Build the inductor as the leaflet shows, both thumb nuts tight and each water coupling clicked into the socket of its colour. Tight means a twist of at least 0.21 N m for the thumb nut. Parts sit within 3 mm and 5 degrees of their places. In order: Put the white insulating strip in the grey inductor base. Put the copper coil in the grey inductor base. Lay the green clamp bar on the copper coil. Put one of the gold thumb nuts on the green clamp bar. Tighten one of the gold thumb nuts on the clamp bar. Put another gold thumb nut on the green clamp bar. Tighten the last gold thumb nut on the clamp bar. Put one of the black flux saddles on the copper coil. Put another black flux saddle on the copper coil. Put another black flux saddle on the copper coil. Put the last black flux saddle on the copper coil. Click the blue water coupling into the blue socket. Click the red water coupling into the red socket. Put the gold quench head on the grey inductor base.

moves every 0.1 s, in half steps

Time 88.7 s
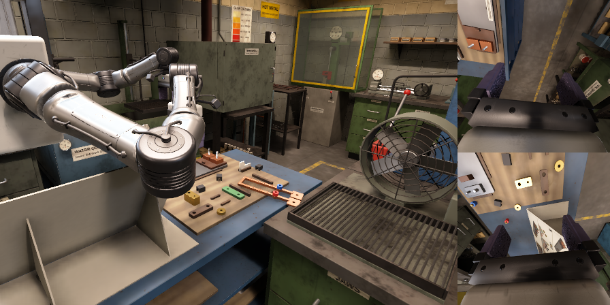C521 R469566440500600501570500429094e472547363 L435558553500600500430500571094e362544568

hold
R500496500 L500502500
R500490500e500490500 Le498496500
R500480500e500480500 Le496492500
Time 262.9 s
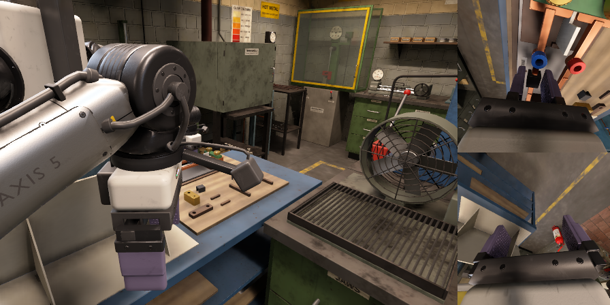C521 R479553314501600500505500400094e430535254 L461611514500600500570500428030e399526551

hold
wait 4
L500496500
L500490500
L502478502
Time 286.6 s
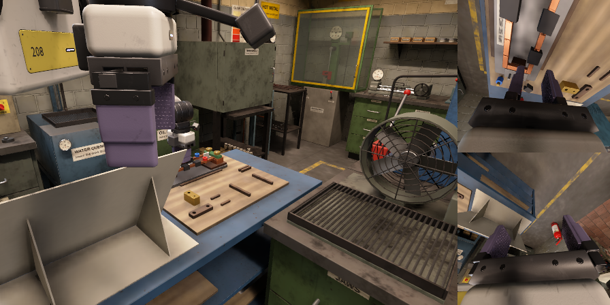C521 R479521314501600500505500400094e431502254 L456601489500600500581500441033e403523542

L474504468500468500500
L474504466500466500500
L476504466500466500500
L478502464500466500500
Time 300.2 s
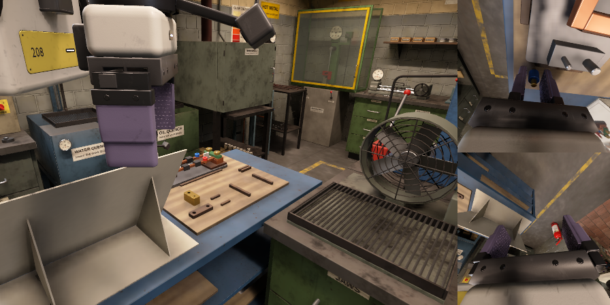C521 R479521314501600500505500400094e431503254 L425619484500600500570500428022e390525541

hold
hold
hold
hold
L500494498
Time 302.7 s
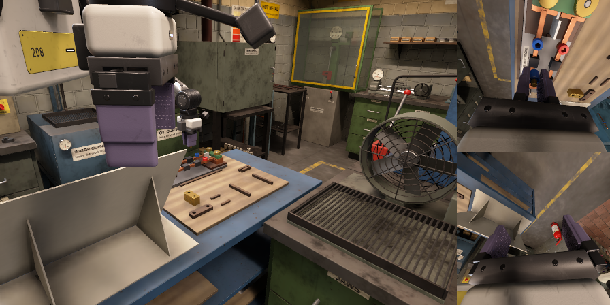C521 R479521314501600500505500400094e431503254 L463595516499600499570500428017e401505548

L534502530
L524510520
L514518514
L506522508
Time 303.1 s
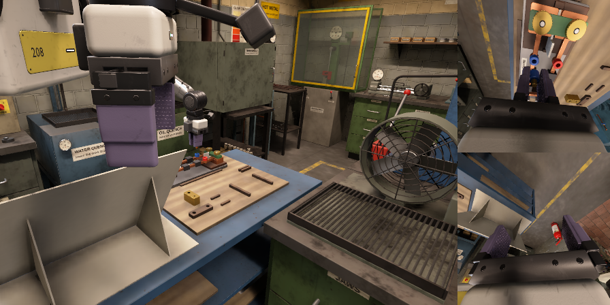C521 R479521314501600500505500400094e431503254 L467598520499600499570500428017e402509547

L502522502
L500518500
L500514500
L500508500500498500500
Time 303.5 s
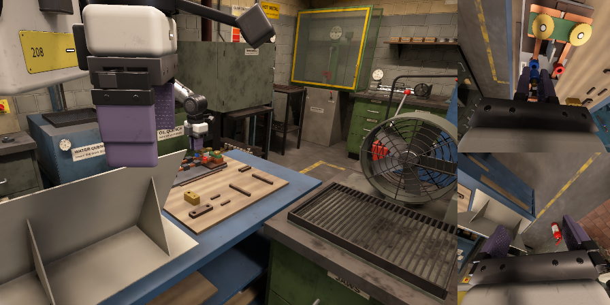C521 R479521314501600500505500400094e431503254 L467601520500600500570500428017e403512546

hold
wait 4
L500502498
L500506498
L500510500
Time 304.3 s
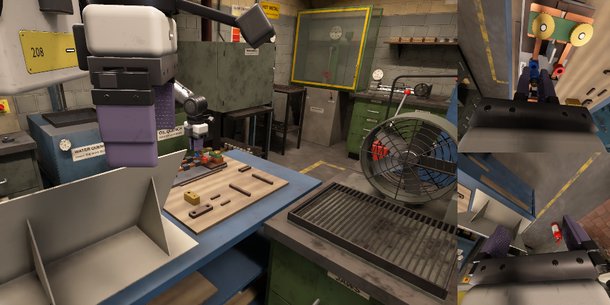C521 R479521314501600500505500400094e431503254 L467602520500600500570500429017e403512546

L500510502
L500508502
L500508500
L500508500
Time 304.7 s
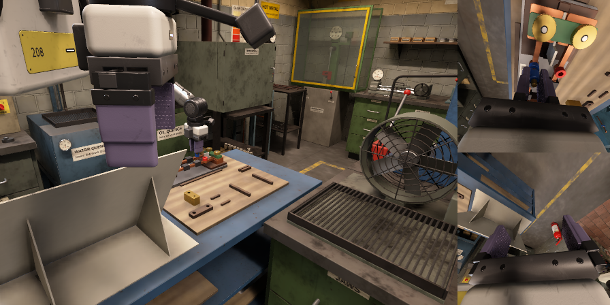C521 R479521314501600500505500400094e431503254 L467604520500600499570500429017e403514545

L498506500
L498506500
hold
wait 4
L498506500
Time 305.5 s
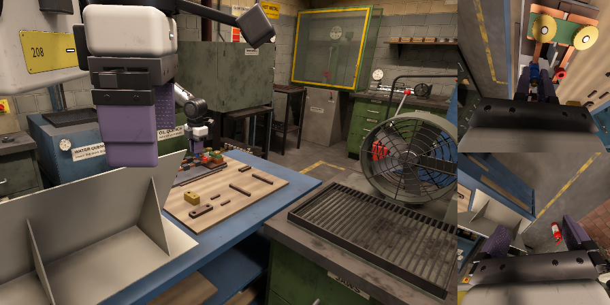C521 R479521314501600500505500400094e431503254 L467604520500600499570500429017e403514545

L498508498
L498508498
L498510498
L498512498
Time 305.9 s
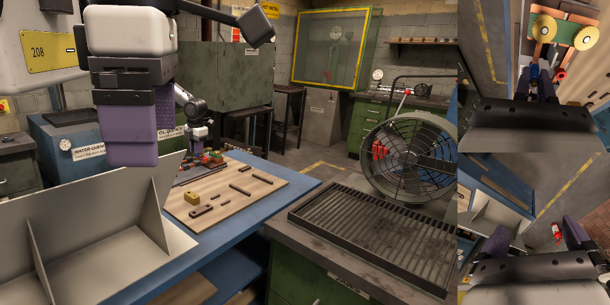C521 R479521314501600500505500400094e431503254 L467605520500600500570500429017e403514545

L498512498
L498512498
L500512498
hold
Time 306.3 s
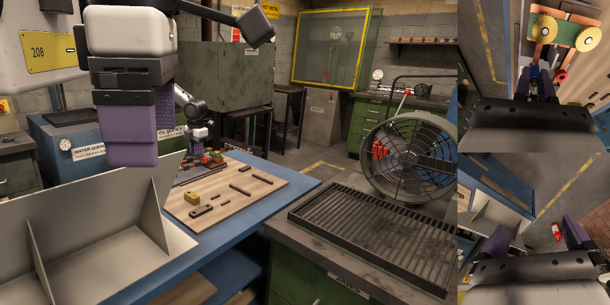C521 R479521314501600500505500400094e431503254 L467606520500600500570500429017e403515545

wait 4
L498508498
L498506498
L498502498
L498498500
L498496500
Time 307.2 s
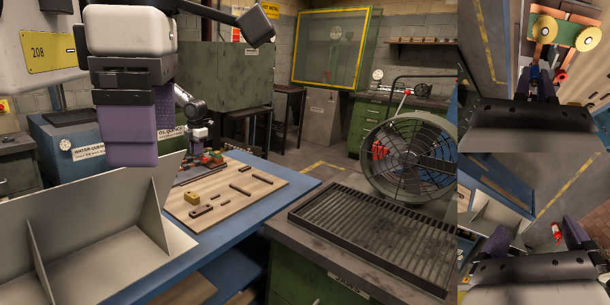C521 R479521314501600500505500400094e431503254 L467606520500600500570500429017e403515545

L498494500
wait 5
L498494500500500502515
L498494500500500502509
L498496500500500500500
hold
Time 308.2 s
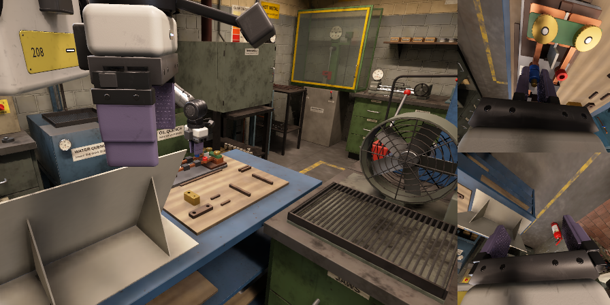C521 R479521314501600500505500400094e431503254 L467605520500600500570500429022e403515545

hold
hold
hold
hold
L500496500
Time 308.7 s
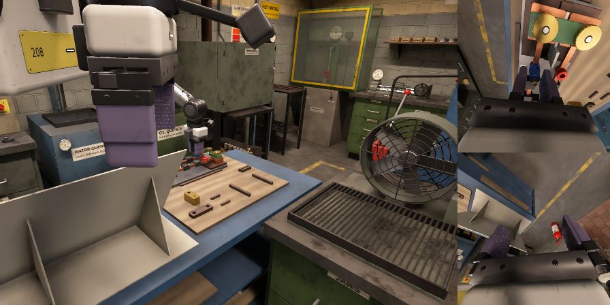C521 R479521314501600500505500400094e431503254 L467605520500600500570500429026e403514545

L502488500
L502476500
L502466498
L498464498
